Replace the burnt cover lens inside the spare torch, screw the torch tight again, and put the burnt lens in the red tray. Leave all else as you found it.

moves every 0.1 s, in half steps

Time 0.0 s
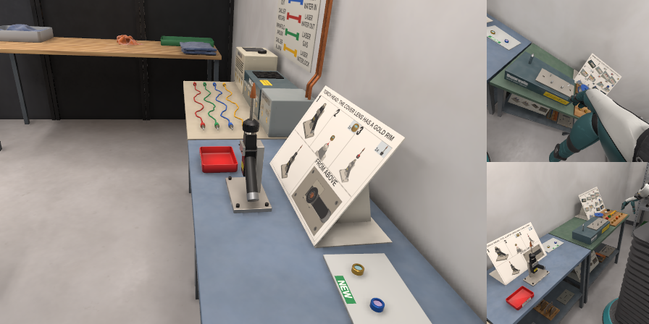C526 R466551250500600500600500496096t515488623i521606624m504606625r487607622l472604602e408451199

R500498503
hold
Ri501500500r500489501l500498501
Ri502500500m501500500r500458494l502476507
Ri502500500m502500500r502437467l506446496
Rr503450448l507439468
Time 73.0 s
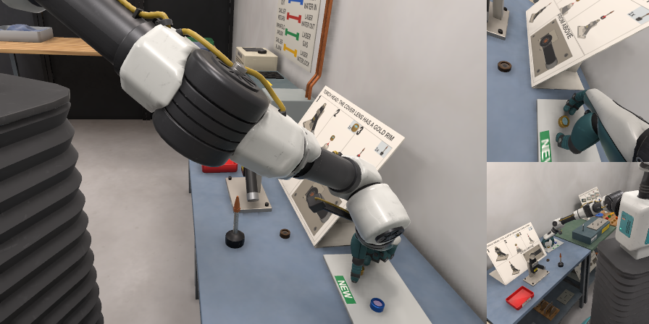C526 R566622388501600502550498587041t515518624i524574625m506575625r490540566l479539560e492529343

Rt500511500i500489500m500488500
Rt500509500i500493500
Rt500508500m500495500
Rt500498500i499500500m500498500
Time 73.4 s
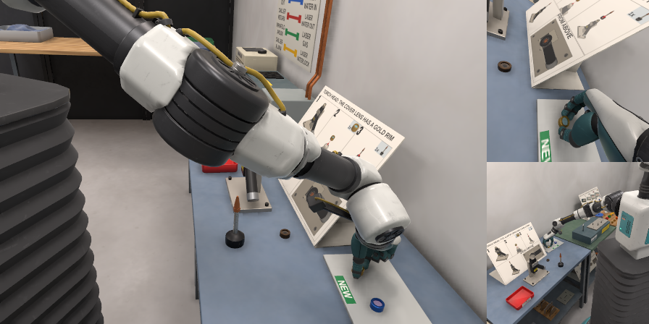C526 R566622388501600502550498587019t515529625i524563626m506563626r490540566l479539560e492529343

Rt500502499i499498499m500497499l500501499
Rt501508497i499495498m500495497r500500497l500500498
Rt501511497l501500497
Rt501508498m500498499r500500497l501500497
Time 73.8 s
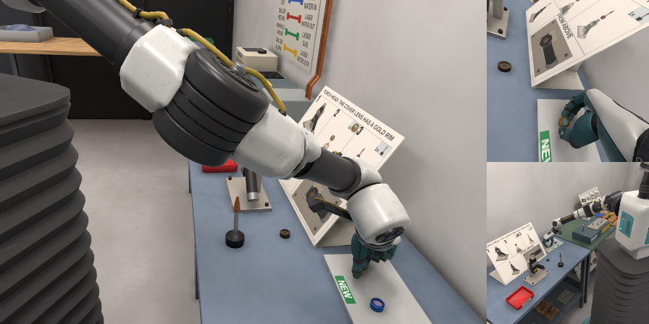C526 R566622388501600502550498587017t515530624i523562625m507561625r490540564l479539558e492529343

R496494501t501508498i500495499m499496499r500500497
R497490503r500500497l500500498
R499482501r500500497l500500498
R500472500t501509498i499495499m500496499r500500497l500500498
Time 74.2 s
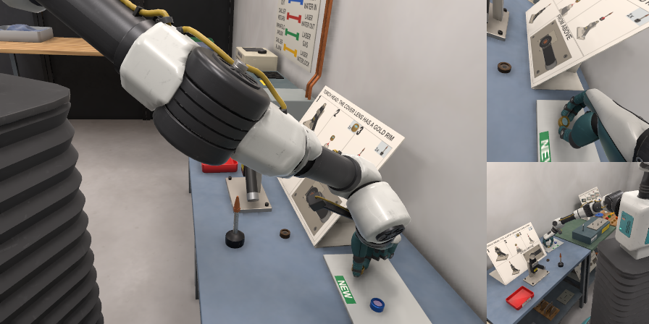C526 R566621388501600502550498587017t515530624i524562625m506561625r490540560l479539555e492528342

R501460499
R499448501t501510498i499494499r500501498l500501498
R497454503t501510497i499493498
R494474503t501511497i499492498m500495498
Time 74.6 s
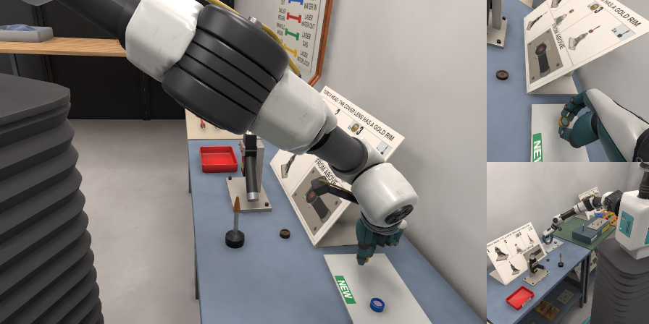C526 R566613388501600502550498587016t515530624i524562626m506560625r490540558l479540552e496517339

R496490501t501512497r499501499l500501499
hold
Ri498492497r500501499l500501499
Rt502513496r500501499l500501499
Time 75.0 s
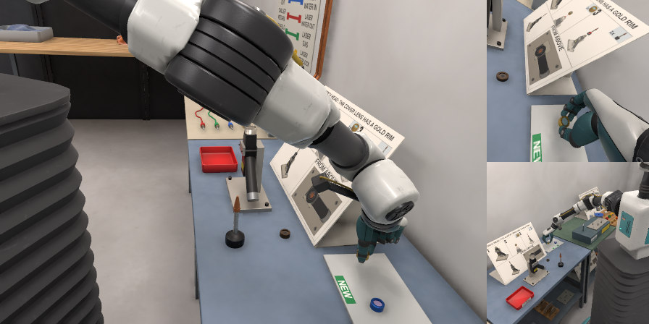C526 R566612388501600502550498587015t515530624i524562626m506560625r490541557l478541551e496516338

Rr500502499
Rt502514496
hold
R493494504499496499500
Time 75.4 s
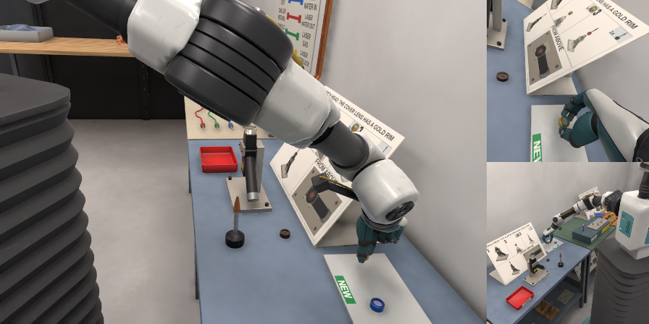C526 R566612388501600502550498587015t515531624i524562625m506560625r490543556l478542551e496516338

R486488505497488500500
R476482510497478503500
R466476514497468503500
R455468519497458503500
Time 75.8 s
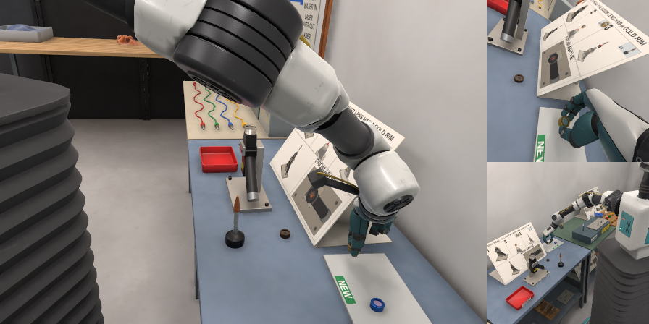C526 R561609390500600500533500595015t515531624i524562625m506560625r490543556l478542551e498512339

R447462523497450506500
R442456535499444504500
R439448549501438501500
R436444569503438500500
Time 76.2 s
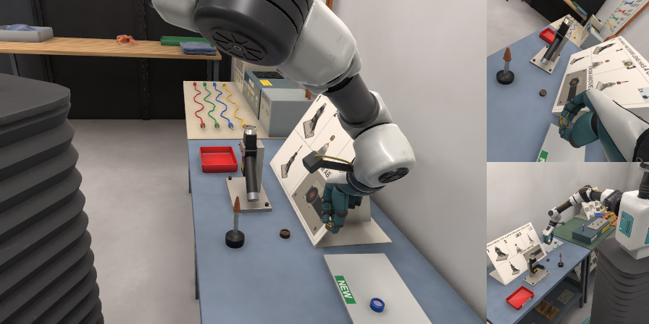C526 R549601399498600499492501600015t515531624i524562625m506560625r490543556l478542551e502502343

R434444587506440500500
R434444598506446500500
R435440602503456500500
R437438601503464500500
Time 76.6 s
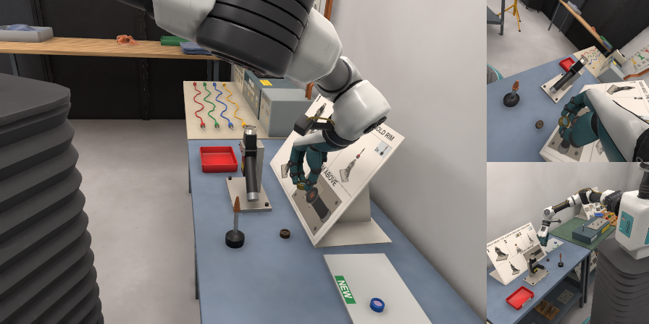C526 R536589419499600501457498590015t515531624i524562625m506560625r490543556l478542551e502506344

R439438598503472500500
R439438601501476499500
R441438603500480500500
R442440601500484500500
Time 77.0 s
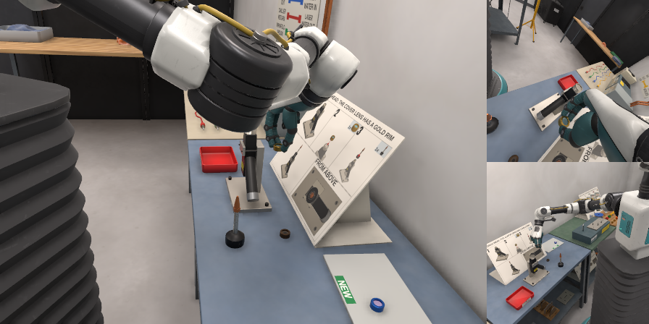C526 R524577440498600502442497581015t515531624i524562625m506560625r490543556l478542551e499523353

R442440598500488500500
R444442591500490500500
R448452584
R455470572501496499500
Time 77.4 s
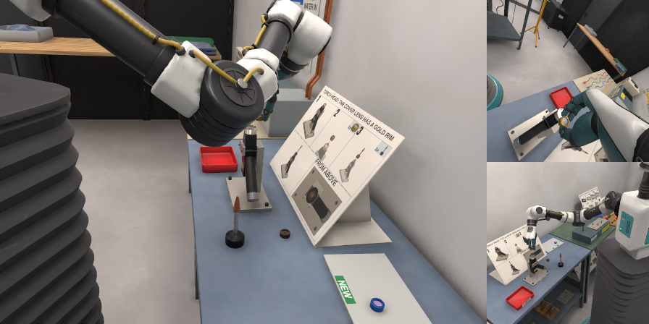C526 R513567459498600502437497578015t515531624i524562625m506560625r490543556l478542551e493537373

R464490558501496499500
R476508538
R487522515
R494522503t503513496i498491497
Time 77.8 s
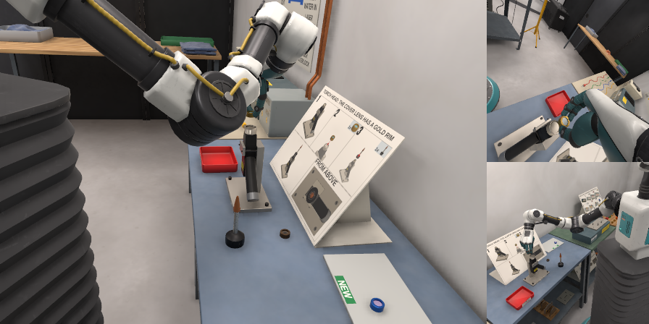C526 R510570466498600502436498577015t515531624i524562625m506560625r490543556l478542551e488543384

R497510497
hold
hold
hold
hold
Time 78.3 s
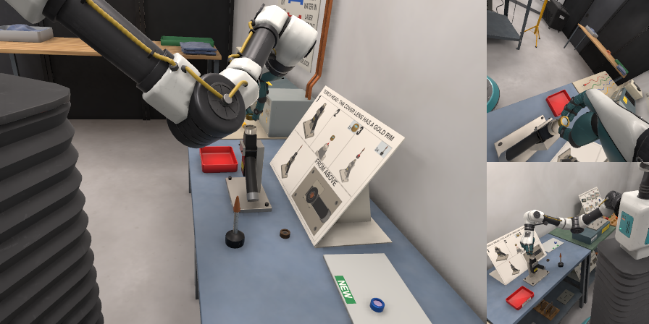C526 R510570466499600502436497577015t516531624i524562625m506560625r490543556l478542551e487544384

hold
hold
R497498497
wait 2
R499496499
hold
R499498499
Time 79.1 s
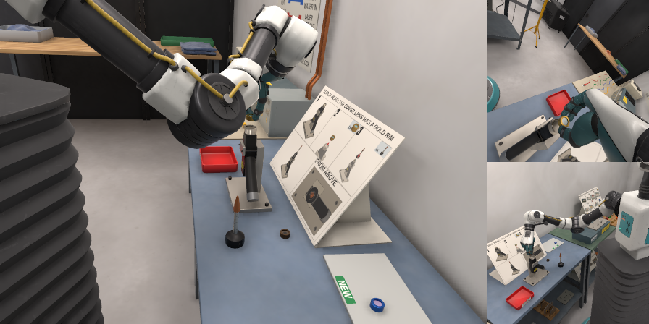C526 R510571466499600502436497577015t516531624i524562625m506560625r490543556l478542551e487544383

R499510496507500490500
R500522492513500482500
R499520490514500483500
R496512493511500489500
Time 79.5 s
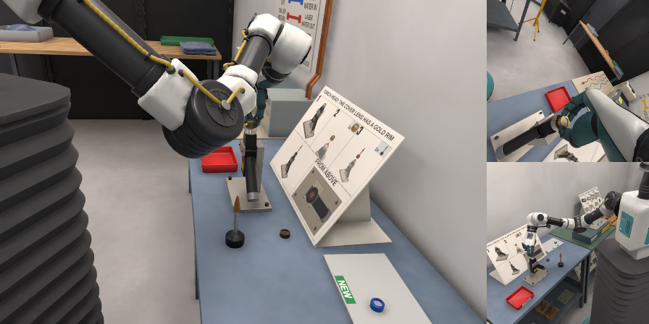C526 R510574465508599509436498577015t516531624i524562625m506560625r490543556l478542551e487545377

R494508494506500494500
R493504493
R493502493497500503500t501513496m500496499
R494504494493500507500
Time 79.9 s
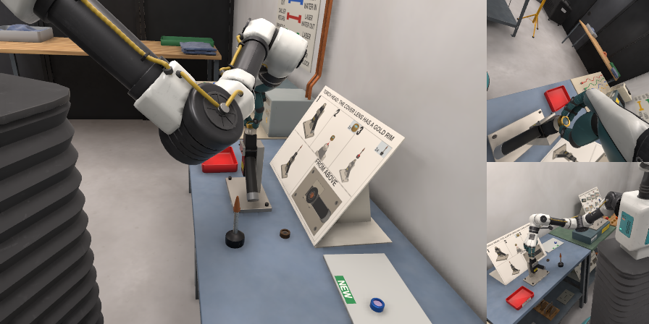C526 R510576464510599512436497577015t514531624i524562625m506561625r490543556l478542551e487545373

R500504497486500514500
R503504500483500520500
R504506501487500515500
R503506500493500507500
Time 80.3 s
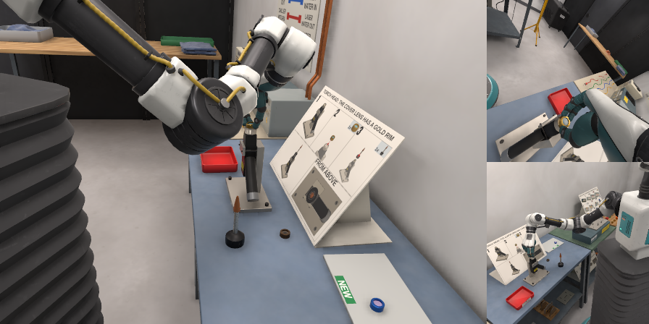C526 R510576464499600504436497577015t514531624i524562625m506561625r490543556l478542551e486545381

hold
hold
Rt502510498i499493498m500496499
Rt501503499i500498499m500499499
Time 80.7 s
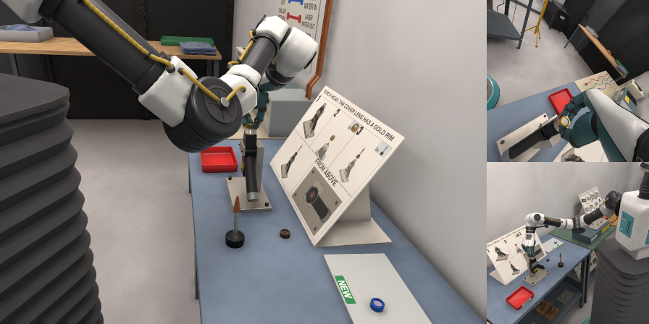C526 R510576464498600503436497577016t515531624i524562625m506561625r490543556l478542551e486545382

Rt500499500i500501500m500501500
Rt500497500i500503500m500503501
Rt500495500i500505500m500505501
Rt500485500i500516500m500518501r500498504l500498504
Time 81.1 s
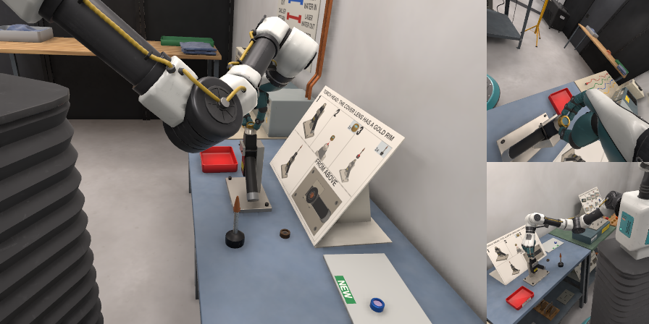C526 R510576464498600503436497577021t515527624i524565625m506562624r490543556l478542551e486545382

Rt500489500i500514500m500521501r500499504l500499503
R497502500i500508500m500522501r500498507l501498506
Rm500507501l500500503
Rm500497500r500499505l500500503
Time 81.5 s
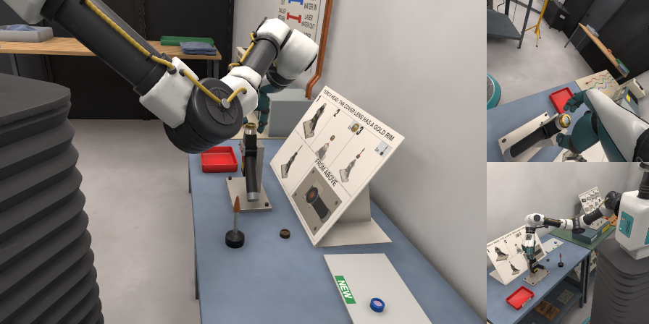C526 R510577464498600502436497577049t514517624i524578625m506584625r490540563l478540556e486545382

R497494500m500494500r500500502l500500502
R499490499r500500502
R499482499m500498500l501499502
R499470499
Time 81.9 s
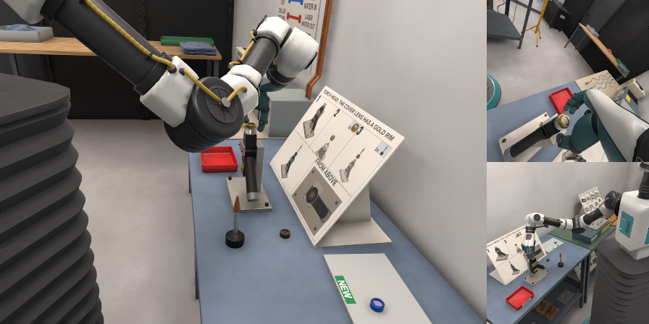C526 R510575464498600502436497577046t514516624i524578625m506578625r490540566l478539559e487545382

R499460499
R499460499
R496470499
R496482499
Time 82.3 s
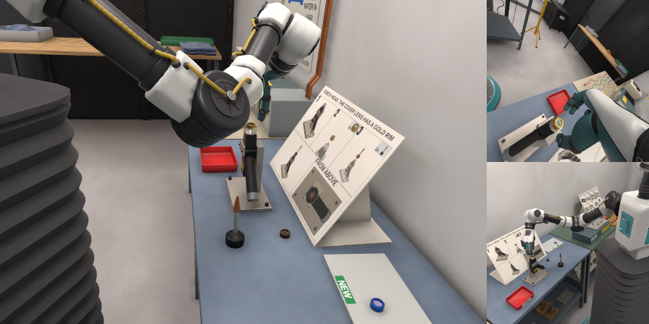C526 R510569464498600502436497577046t514516624i524578625m506578625r490540566l479539559e489542382

hold
hold
hold
hold
R497500486499496501500t501492500i500508500m500508500
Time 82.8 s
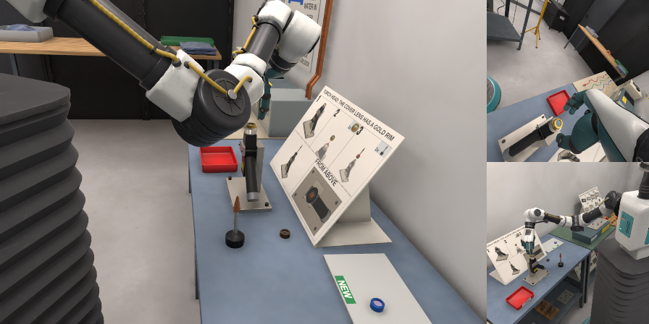C526 R510568464498600502436497577047t515516624i524578625m506578625r490540566l479539559e489542382

R496504470496492504500
R495510452491488508500
R495516438490486510500
R501530424487490513500
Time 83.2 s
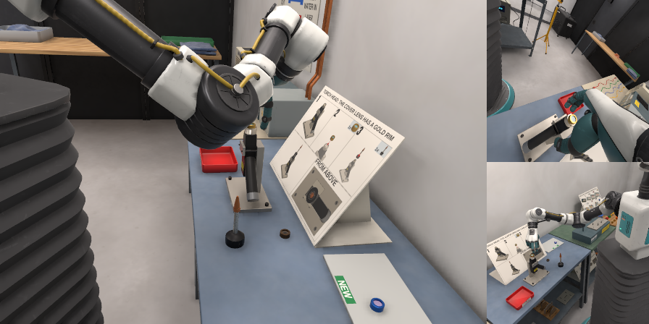C526 R510571453493600496429498571062t515509624i524585625m506585625r490540566l479539559e492539375

R505540417484494515500
R508548411483500517500
R510552412483504517500
R508550422483506514500
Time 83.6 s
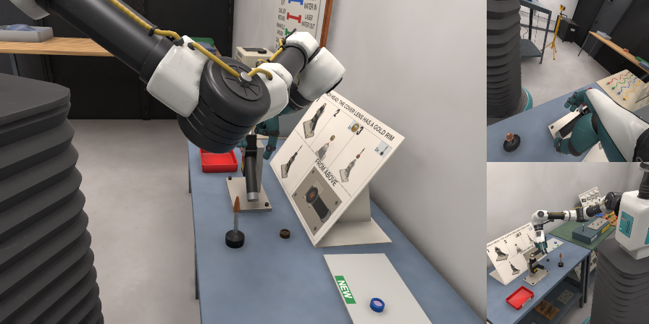C526 R512582434480597484430498572062t515508624i524585625m506585625r490540566l479539559e494534363

R506544435484508513500
R505536442487508510500
R503530449490508507500
R502522459493506504500
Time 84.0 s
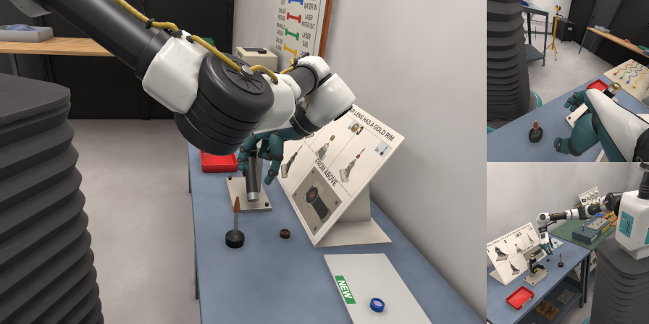C526 R513590422473593477435500576062t515508624i524585625m506585625r490540566l479539559e495532356

R500518469496504504500
R500508483
hold
hold
hold
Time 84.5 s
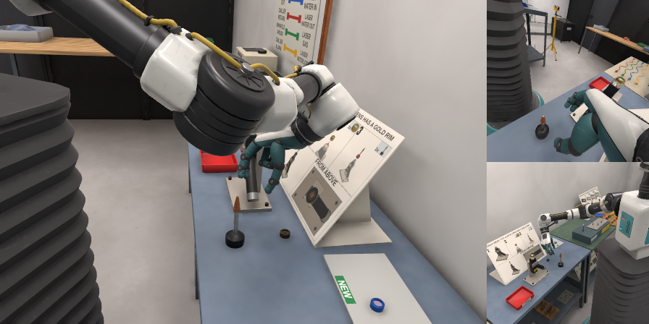C526 R513592419471593476435500576062t515508624i524585625m506585625r490540566l479539559e495531354

hold
hold
R499498501
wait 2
R497496500
hold
R497498500
